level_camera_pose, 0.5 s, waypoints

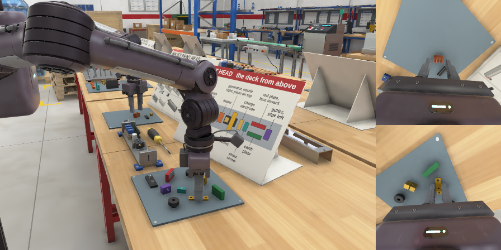R 25 405 635, 0 100 0, -2 0 -100, 15. L -231 384 1282, 0 100 0, 59 0 81, 38. Base. Camera 1329, 0 34 94, 100 0 0
R506601409500600500498500400015 L442596570500600500559500581038 B500500500

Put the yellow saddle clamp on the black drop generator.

R505598410500600500498500400000 L442596571500600500559500581038
